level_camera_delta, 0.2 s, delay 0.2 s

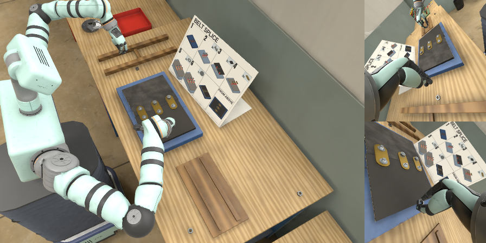R -53 944 573, 0 100 0, 49 1 87, 5, tips 13 26 104, 13 51 105, 5 37 55. L -276 883 965, -1 100 0, -78 -1 63, 0, tips 11 -47 100, 16 -33 102, 4 -37 103. Base. Camera 1887, 0 83 55, 100 0 0

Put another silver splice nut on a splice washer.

R507501580500503500495t500507498i501492498m500500501 L500500500500500500500t503497498i500502499m500500499
